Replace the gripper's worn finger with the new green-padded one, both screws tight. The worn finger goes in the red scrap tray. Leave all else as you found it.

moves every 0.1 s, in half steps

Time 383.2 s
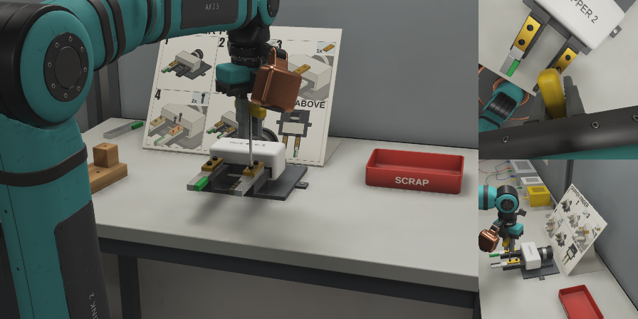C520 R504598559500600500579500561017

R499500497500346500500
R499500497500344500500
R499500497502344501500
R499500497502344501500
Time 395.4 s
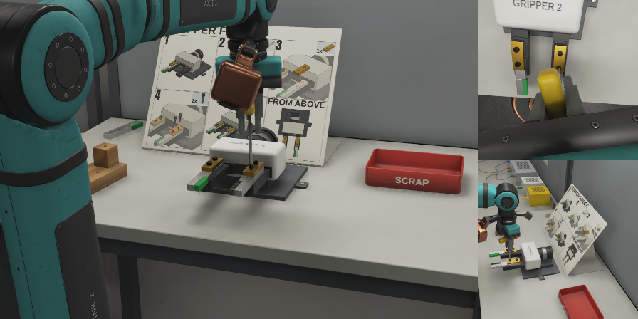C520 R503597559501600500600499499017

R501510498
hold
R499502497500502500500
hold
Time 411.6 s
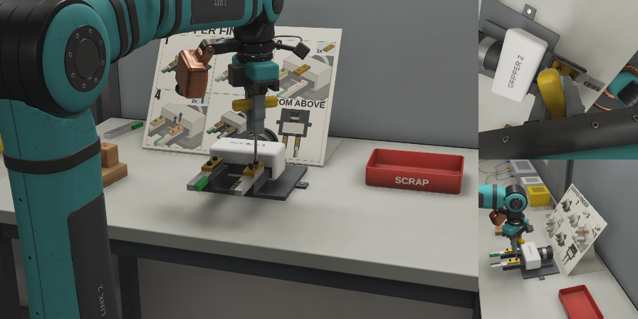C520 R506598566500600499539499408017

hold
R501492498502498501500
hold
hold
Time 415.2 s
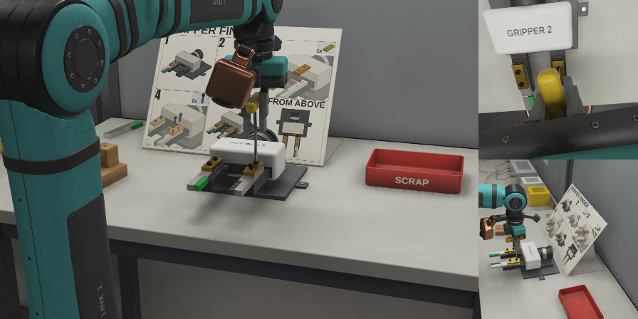C520 R506598566500600500598500480017

hold
hold
hold
R498500499500454500500
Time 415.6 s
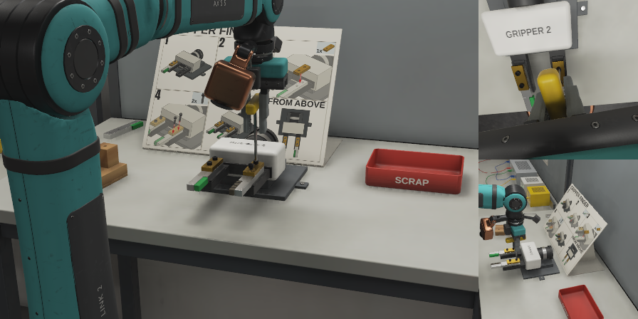C520 R506598566500600500598500479017

R499500497500408500500
R499500497500368500500
R499500497502354501500
R499500497502348501500
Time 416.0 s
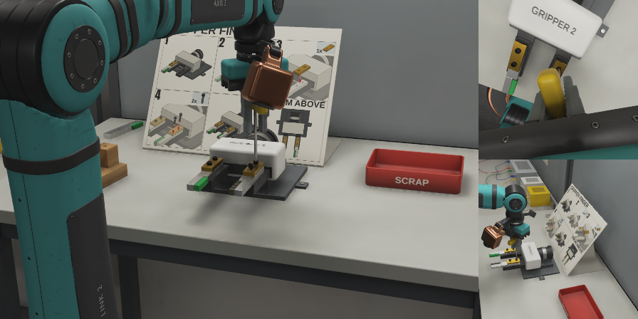C520 R506598565500600500590500543017

R499500497502346501500
R499500497501344498500
R498500499501344498500
R500500500501346498500
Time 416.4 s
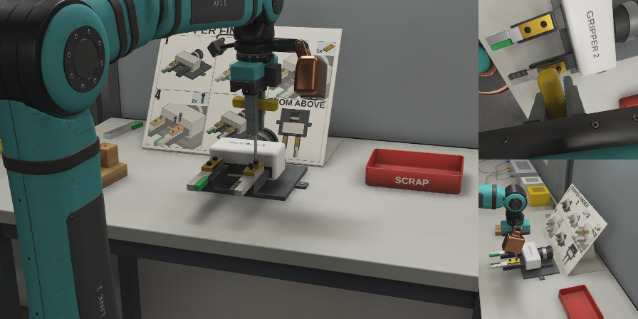C520 R506598565500600499530500595017

R500500500502346501500
R501500498502346501500
R501500498502346501500
R501500498502344501500
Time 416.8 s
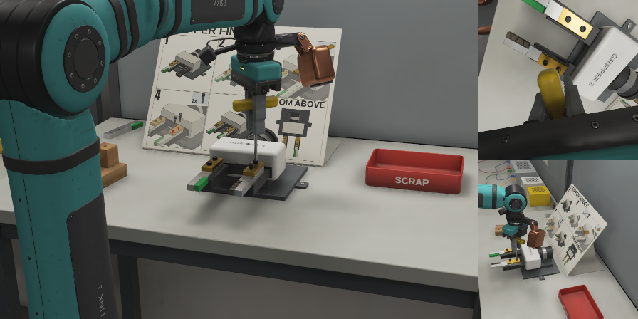C520 R506598565500600500451500587017

R500500500502344501500
R500500500502344501500
R498500499502346501500
R498500499502346501500
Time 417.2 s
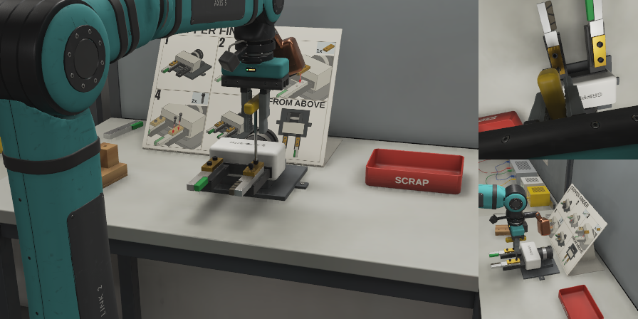C520 R506598566500600500403500522017

R498500499502346501500
R498500499502346501500
R500500500502346501500
R498500499500346500500
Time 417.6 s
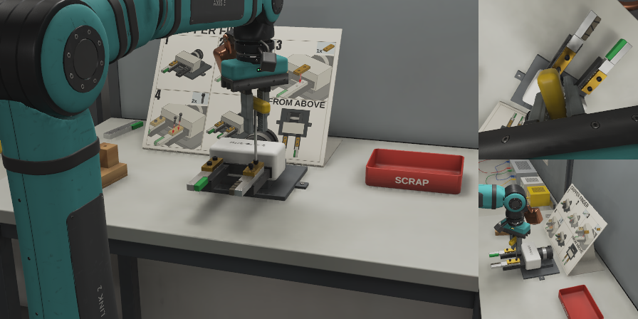C520 R506598566500600500417500444017

R498500499500344500500
R498500499500344500500
R498500499499344502500
R498500499499346502500
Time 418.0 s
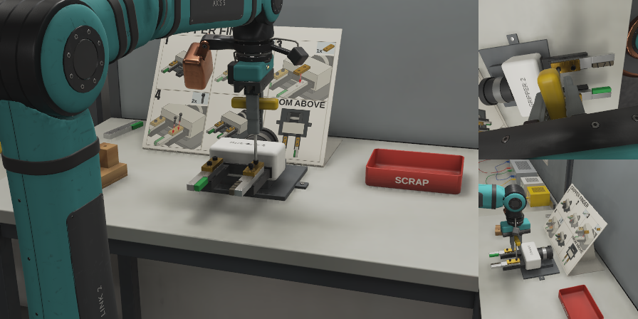C520 R506598566500600500485500401017

R498498499499354502500
R498492499500392500500
R498486499500436500500
hold
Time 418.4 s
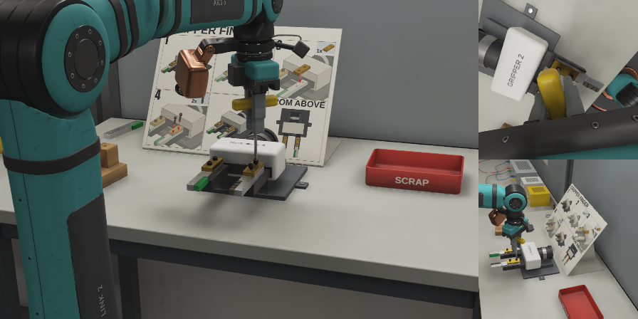C520 R506598566500600500540499408017

R498486499
hold
R501496498
hold
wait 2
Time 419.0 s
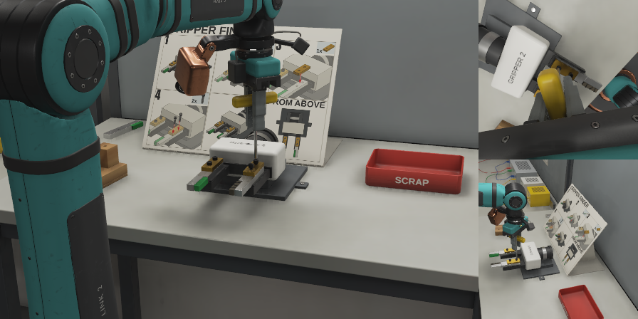C520 R506597566500600500542500409017

R499498497500546500500
R499498497500592500500
R499498497500630500500
R501496498502646501500
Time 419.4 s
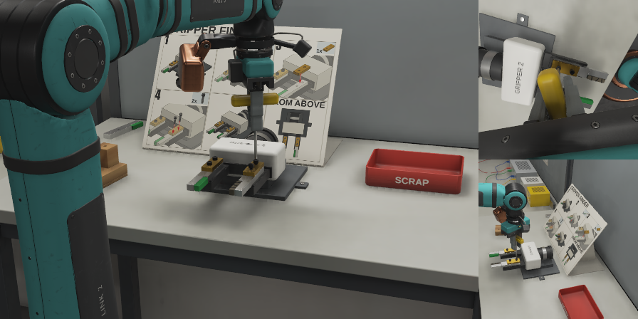C520 R506597566500600500517500401017

R501496498502650501500
R501496498502652501500
R499498497500652500500
R499498497500654500500
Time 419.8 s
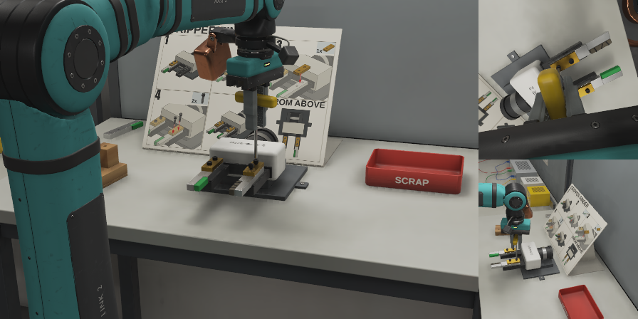C520 R506596566499600500433500426017

R499498497501654498500
R499498497501654498500
R499498497501654498500
R499498497500654500500
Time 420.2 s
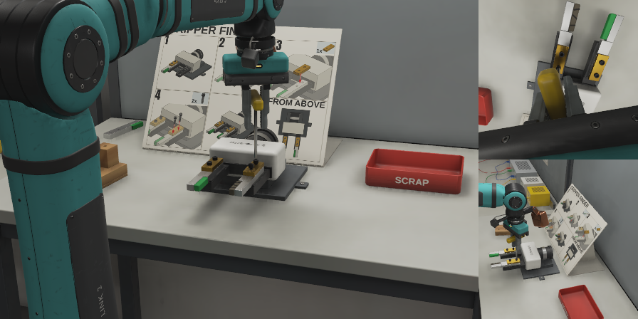C520 R506597566500600500401500489017

R499498497500654500500
R499496497500654500500
R499496497500654500500
R499496497498654499500
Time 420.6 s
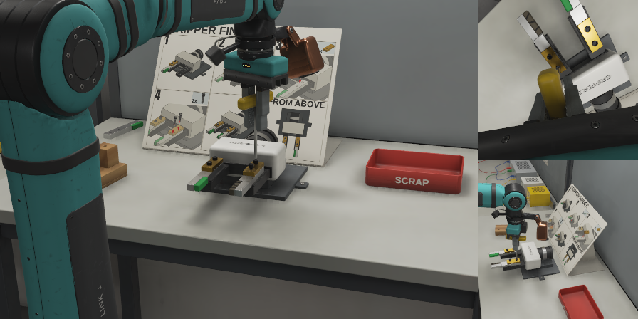C520 R506597565500600500431499573017

R499498497498652499500
R498498499498652499500
R498498499500654500500
R498498499500654500500
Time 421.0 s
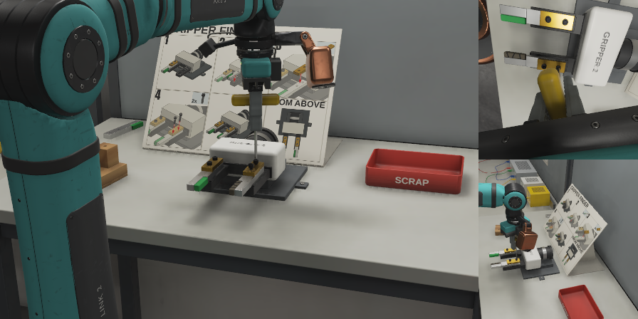C520 R506597565500600500506500600017

R498498499500654500500
R498498499500654500500
R498498499500654500500
R499498497499654502500
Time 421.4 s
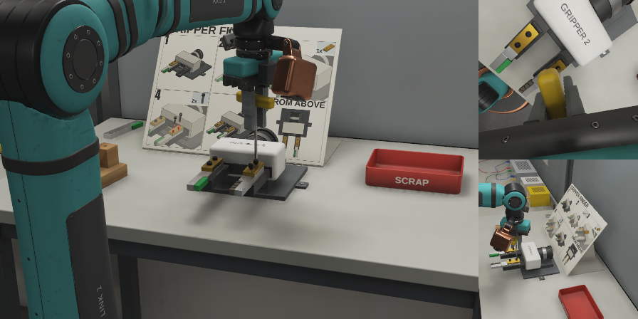C520 R506597566500600500578499563017

R499496497499654502500
R499498497499646502500
R498504499500608500500
R498510499
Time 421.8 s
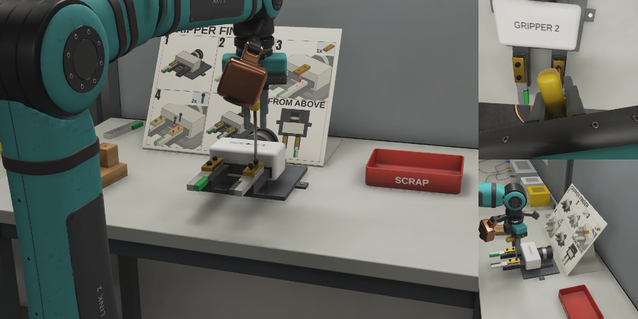C520 R506597566500600500600500490017

R498510499500526500500
R499506497
hold
hold
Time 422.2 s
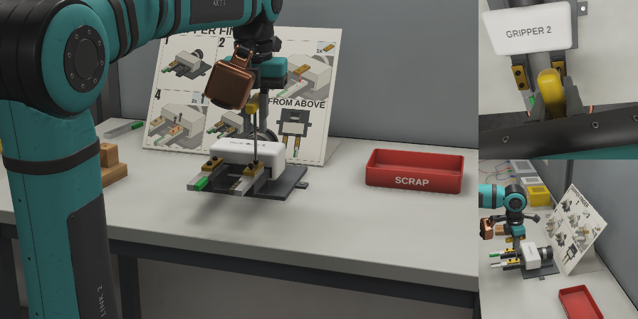C520 R506598566500600500598500479017

hold
R499500497500454500500
R499500497500408500500
R499500497500370500500
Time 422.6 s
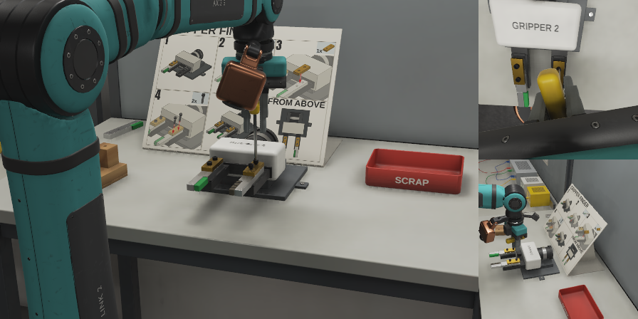C520 R506598565500600500600500505017

R499500497500354500500
R501500498500348500500
R501500498500346500500
R501500498500346500500
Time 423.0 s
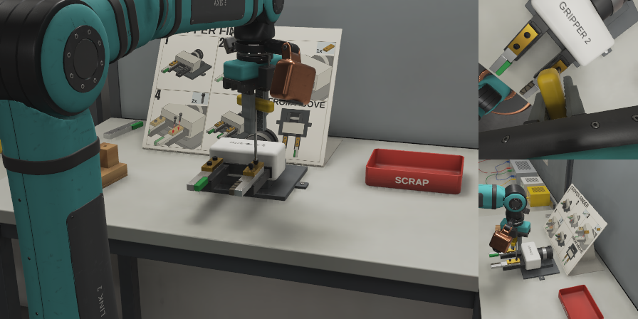C520 R506598565499600500566501575017

R501500498500344500500
R499500497503344499500
R499500497503344499500
R498500499503346499500
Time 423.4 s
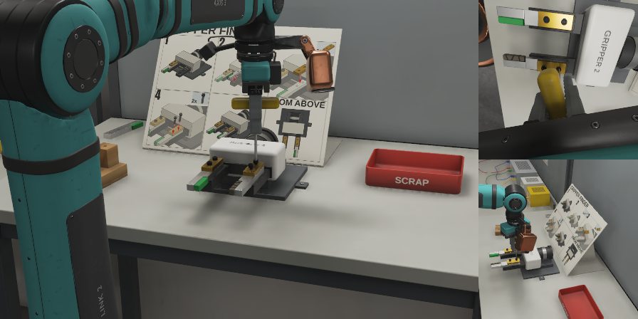C520 R506598565500600500499500600017

R500500500502346501500
R500500500500346500500
R500500500502346501500
R500500500502344501500
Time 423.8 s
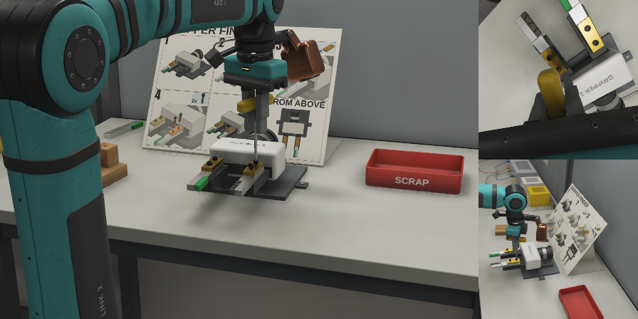C520 R506598565500600500420500560017

R500500500502344501500
R500500500502344501500
R500500500502346501500
R498500499502346501500
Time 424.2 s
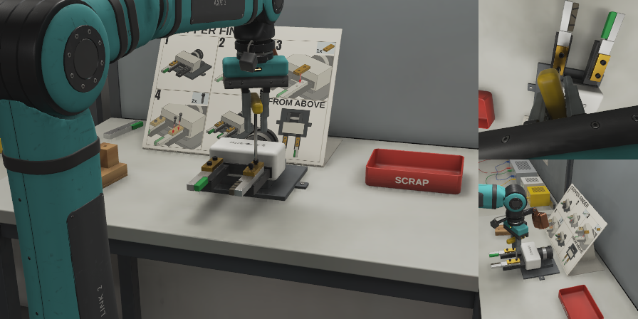C520 R506598566500600500402500481017

R498500499502346501500
R498500499500346500500
R498500499500346500500
R498500499500346500500
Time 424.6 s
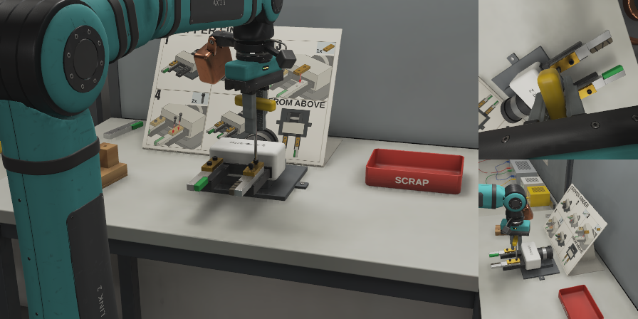C520 R506598566501600500447500415017

R498500499499344502500
R498500499499344502500
R498498499499352502500
R498492499500392500500
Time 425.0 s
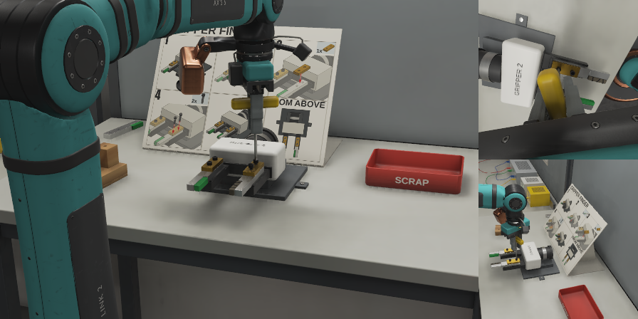C520 R506598566500600500524500403017

R498486499500436500500
hold
R499486497
hold
